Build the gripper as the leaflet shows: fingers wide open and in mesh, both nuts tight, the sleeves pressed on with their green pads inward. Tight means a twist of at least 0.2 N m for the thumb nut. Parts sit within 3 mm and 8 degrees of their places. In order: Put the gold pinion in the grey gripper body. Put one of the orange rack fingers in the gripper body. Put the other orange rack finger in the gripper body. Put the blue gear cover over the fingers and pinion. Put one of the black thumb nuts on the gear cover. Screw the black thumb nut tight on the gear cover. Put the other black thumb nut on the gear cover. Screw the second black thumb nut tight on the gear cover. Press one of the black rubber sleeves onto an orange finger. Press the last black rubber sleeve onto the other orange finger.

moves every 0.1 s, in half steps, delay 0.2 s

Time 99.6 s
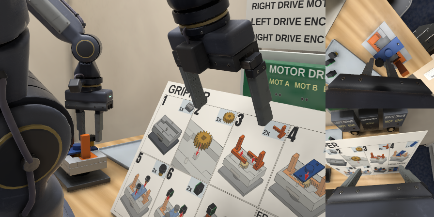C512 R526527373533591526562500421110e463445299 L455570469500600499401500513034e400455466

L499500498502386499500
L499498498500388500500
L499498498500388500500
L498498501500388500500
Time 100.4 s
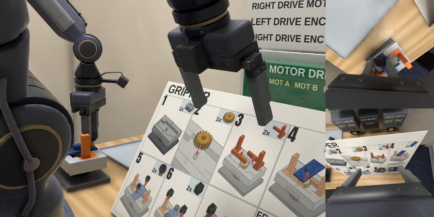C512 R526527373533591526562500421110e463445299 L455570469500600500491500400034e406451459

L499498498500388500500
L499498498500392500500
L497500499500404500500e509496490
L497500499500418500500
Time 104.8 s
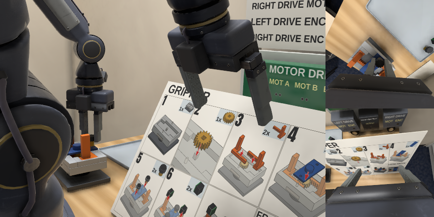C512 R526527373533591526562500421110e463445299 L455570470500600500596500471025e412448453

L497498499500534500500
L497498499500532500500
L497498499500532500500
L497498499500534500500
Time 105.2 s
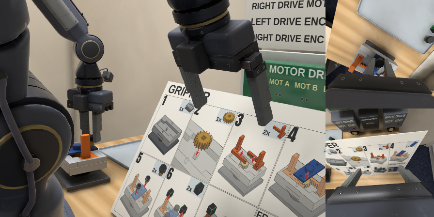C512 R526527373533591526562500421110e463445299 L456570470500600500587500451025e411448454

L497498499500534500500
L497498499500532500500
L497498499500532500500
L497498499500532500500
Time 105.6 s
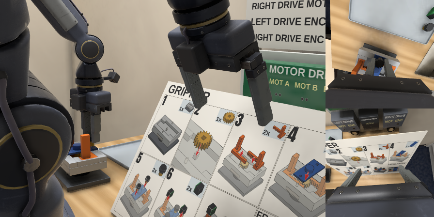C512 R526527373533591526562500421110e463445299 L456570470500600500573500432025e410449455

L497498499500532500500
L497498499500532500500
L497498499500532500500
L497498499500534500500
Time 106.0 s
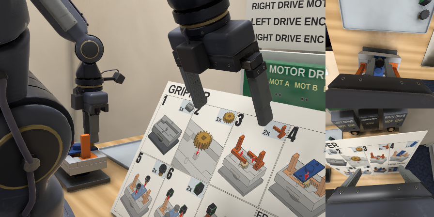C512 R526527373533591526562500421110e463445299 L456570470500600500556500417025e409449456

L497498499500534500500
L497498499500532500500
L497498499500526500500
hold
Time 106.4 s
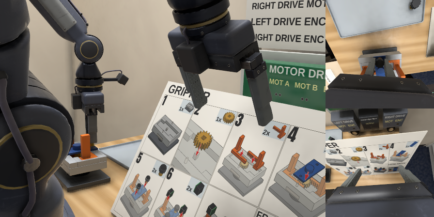C512 R526527373533591526562500421110e463445299 L456570470500600500535500406025e409450457

hold
hold
L497498499500516500500
L497498499500546500500
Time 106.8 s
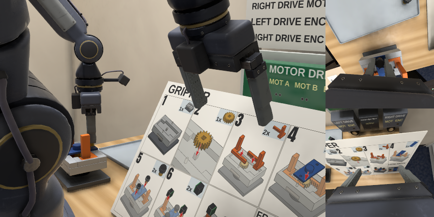C512 R526527373533591526562500421110e463445299 L456570470500600500524500403025e408450457

L499498498500570500500
L499498498500578500500
L499498498500580500500
L497498499500580500500
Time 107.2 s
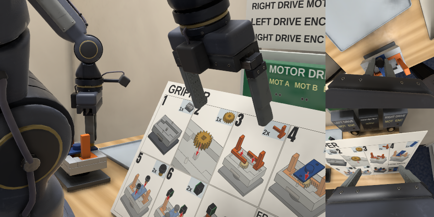C512 R526527373533591526562500421110e463445299 L456570470500600500496500400025e407451459

L497498499500580500500
L497498499500580500500
L497498499500580500500
L497498499500580500500
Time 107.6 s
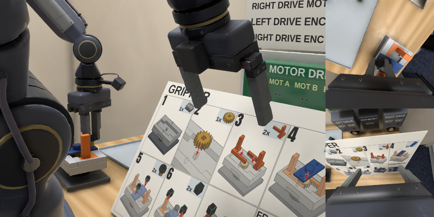C512 R526527373533591526562500421110e463445299 L456570469500600500444500417025e405452461

L497498499500578500500
L497498499500580500500
L497498499500580500500
L497498499500580500500
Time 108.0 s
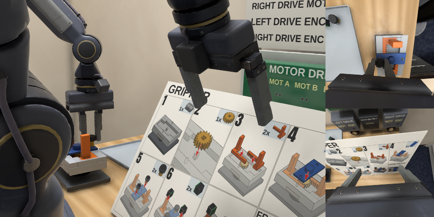C512 R526527373533591526562500421110e463445299 L455570469500600500408500460025e403453463

L497498499500580500500
L497498499500580500500
L497498499500580500500
L497498499500580500500
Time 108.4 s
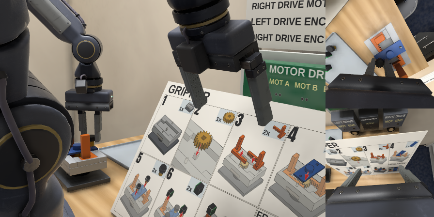C512 R526527373533591526562500421110e463445299 L455570469500600500401500516025e401455465

L498498501500580500500
L498498501500578500500
L498498501500580500500
L500498500500564500500
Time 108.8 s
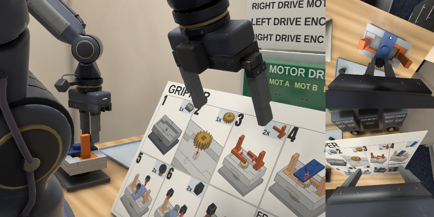C512 R526527373533591526562500421110e463445299 L455570469500600500425500566025e399457468

L499498498500532500500
hold
hold
L499498498500500500514
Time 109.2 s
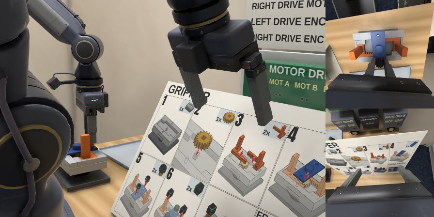C512 R526527373533591526562500421110e463445299 L455570470500600500459500591025e398458469

hold
hold
hold
hold
hold
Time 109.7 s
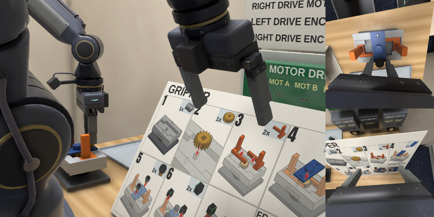C512 R526527373533591526562500421110e463445299 L455570469499600500459500591039e398458469

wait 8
L497500499500486500500
L497500499500462500500
L500498500500442500500
L500498500500436500500
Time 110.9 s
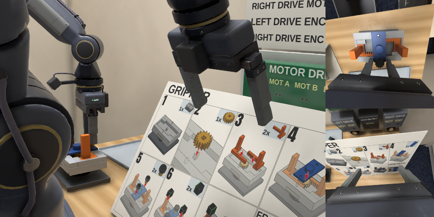C512 R526527373533591526562500421110e463445299 L455570469499600500453500588039e398458469

L500498500502434499500
L499498498502434499500
L499498498500434500500
L497500499500434500500
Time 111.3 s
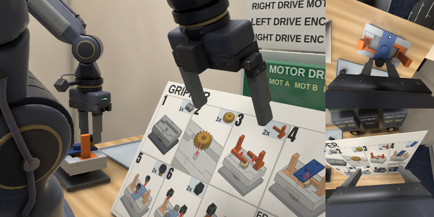C512 R526527373533591526562500421110e463445299 L455570470500600500419500559039e399457467

L497500499500436500500
L499498498500436500500
L500498500500436500500
L500498500500434500500
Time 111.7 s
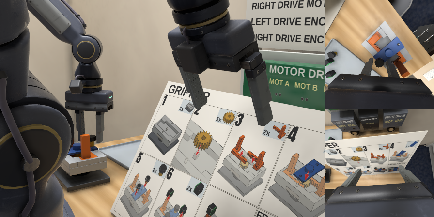C512 R526527373533591526562500421110e463445299 L455570470500600500401500517039e401455465

L499498498500436500500
L499498498500434500500
L497498499500434500500
L497500499500434500500
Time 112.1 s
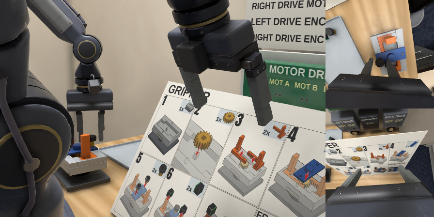C512 R526527373533591526562500421110e463445299 L455570470500600499404500471039e403454464

L499500498500436500500
L499500498500436500500
L499498498500436500500
L497498499501436502500
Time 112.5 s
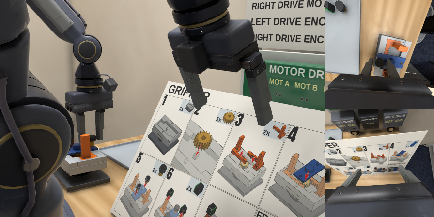C512 R526527373533591526562500421110e463445299 L455570470500600499428500431039e404452461

L499498498500436500500
L499498498500434500500
L497498499500434500500
L497500499500434500500
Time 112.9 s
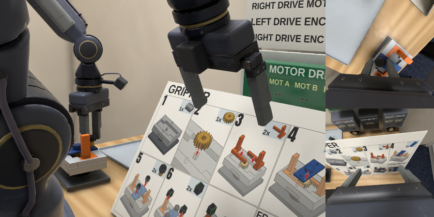C512 R526527373533591526562500421110e463445299 L455570470500600500467500406039e406451459

L498500501500434500500
L499500498500434500500
L499498498500436500500
L499498498500448500500
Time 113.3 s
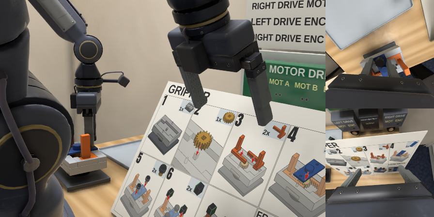C512 R526527373533591526562500421110e463445299 L455570470500600500512500401039e408450457

hold
hold
L497500499500500500500
hold
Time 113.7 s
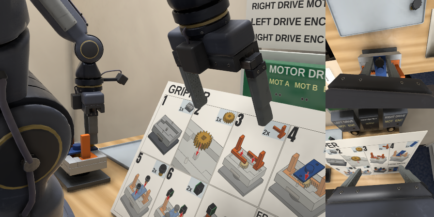C512 R526527373533591526562500421110e463445299 L455570470500600500541500409039e410449456

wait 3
L500498500500500500493
hold
hold
L497498499500500500504
L497498499500500500493
hold
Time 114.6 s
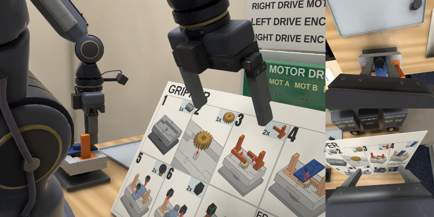C512 R526527373533591526562500421110e463445299 L456570470500600500541500409032e410449456

hold
L499500498502500499504
L499500498502500499493
hold
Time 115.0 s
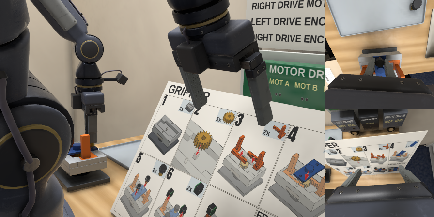C512 R526527373533591526562500421110e463445299 L455570470500600500541500409025e409449456

hold
hold
hold
hold
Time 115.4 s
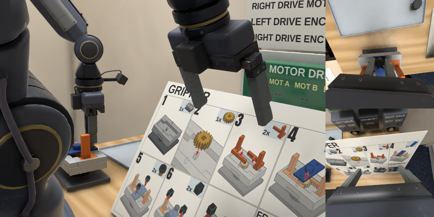C512 R526527373533591526562500421110e463445299 L456570470500600500541500409025e410449456

hold
L497498499500500500493
L497498499500500500504
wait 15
L497498499500518500500
L497498499500550500500
L499498498500574500500
L499498498500584500500
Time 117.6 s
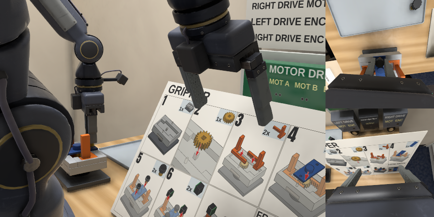C512 R526527373533591526562500421110e463445299 L456570470500600500537500407025e409449456

L499498498500586500500
L497498499500584500500
L497498499500584500500
L497498499500584500500
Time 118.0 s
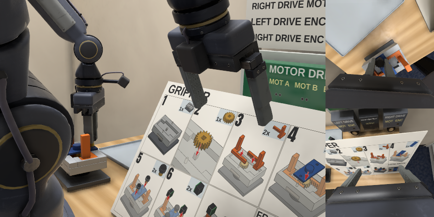C512 R526527373533591526562500421110e463445299 L456570470500600500482500402025e407450458

L497498499500584500500
L497498499500584500500
L497498499500586500500
L497498499500584500500
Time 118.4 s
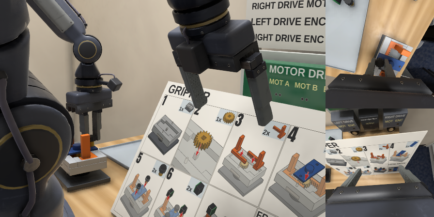C512 R526527373533591526562500421110e463445299 L455570469500600500430500428025e405452461

L497498499500586500500
L497498499500582500500
L497498499500582500500
L497498499500584500500
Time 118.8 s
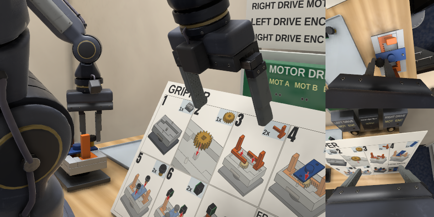C512 R526527373533591526562500421110e463445299 L455570469500600500402500481025e403453463

L497498499500586500500
L497498499500586500500
L499498498500586500500
L499498498500584500500
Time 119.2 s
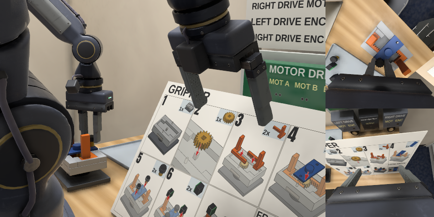C512 R526527373533591526562500421110e463445299 L455570469500600500405500532025e401455466

L499498498500584500500
L499498498500566500500
L499498498500534500500
hold
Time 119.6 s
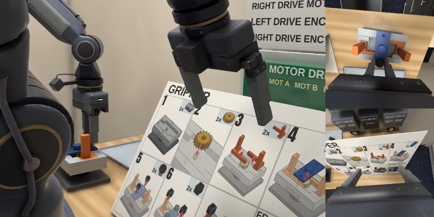C512 R526527373533591526562500421110e463445299 L455570470500600500440500580025e399457468

hold
L499498498500500500515
L499498498500500500514
hold
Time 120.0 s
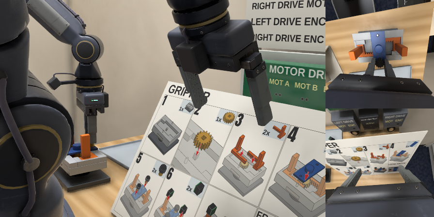C512 R526527373533591526562500421110e463445299 L455570470499600500459500591025e399458469

hold
hold
hold
hold
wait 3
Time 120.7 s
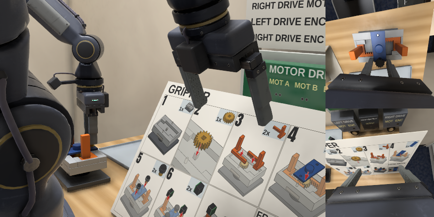C512 R526527373533591526562500421110e463445299 L455570469499600500459500591039e399458469

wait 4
L497500499500486500500
L497500499500462500500
L499498498500442500500
L499498498500434500500
L500498500502434499500
